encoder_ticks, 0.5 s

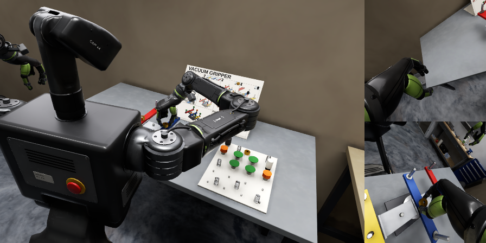R joints 91 37 -90 88 125 -75 -68, 448 -92 116, 0 0 -100, -42 91 0, 11, tips 15 28 124, 15 63 125, 6 45 63, -10 42 56, -22 42 51. L joints 84 104 -51 124 96 -83 23, 328 422 265, 0 0 -100, -100 0 0, 42, tips 15 -19 124, 23 -76 125, 6 -76 125, -10 -40 66, -21 -39 59. Torso joints 405. Base. Camera -357 -344 660, 83 18 -53, 25 -97 6
3079,2475,1027,3053,3466,1194,1270,11,15,28,124,15,63,125,6,45,63,-10,42,56,-22,42,51,3007,3227,1470,3457,3141,1107,2313,42,15,-19,124,23,-76,125,6,-76,125,-10,-40,66,-21,-39,59,405,0,0,2048

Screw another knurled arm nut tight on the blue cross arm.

3079,2474,1027,3052,3466,1194,1270,22,15,22,124,15,71,125,6,45,69,-10,41,59,-21,39,55,3007,3227,1470,3457,3141,1107,2313,43,15,-19,124,23,-76,125,6,-76,125,-10,-40,66,-22,-39,59,405,0,0,2048
